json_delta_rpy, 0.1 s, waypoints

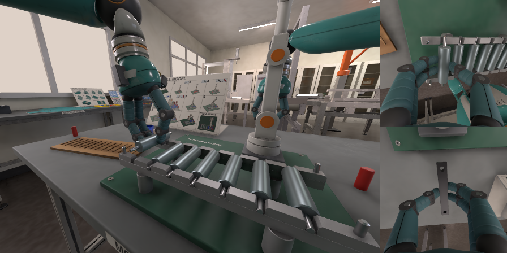R 614 -280 67, 3 5 -100, 49 87 6, 10, tips 0 -14 144, 12 13 146, -12 13 146. L 432 62 76, -12 -21 -97, -51 -83 24, 16, tips 0 17 144, 12 -16 146, -12 -16 146. Base. Head -2 15. Camera 191 -3 163, 97 -3 -26, -3 -100 0

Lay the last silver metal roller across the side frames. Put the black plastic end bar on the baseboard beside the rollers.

{"right": {"position": {"x": -0.1, "y": 0.2, "z": 14.1}, "rotation": {"roll": 0.1, "pitch": 0.0, "yaw": 21.9}, "grip": 0.00, "thumb": {"thumb_x": 0.0, "thumb_y": 20.4, "thumb_z": -10.5}, "index": {"index_x": 0.0, "index_y": -16.7, "index_z": -7.8}, "middle": {"middle_x": 0.0, "middle_y": -15.1, "middle_z": -6.9}}, "left": {"position": {"x": 1.1, "y": 0.5, "z": 1.0}, "rotation": {"roll": 0.0, "pitch": 0.1, "yaw": 0.1}, "grip": 0.01, "thumb": {"thumb_x": 0.0, "thumb_y": -17.3, "thumb_z": -7.9}, "index": {"index_x": 0.0, "index_y": 12.5, "index_z": -4.6}, "middle": {"middle_x": 0.0, "middle_y": 13.9, "middle_z": -5.9}}, "base": {"forward": 0.1, "left": 0.0, "turn_left": 0.0}}
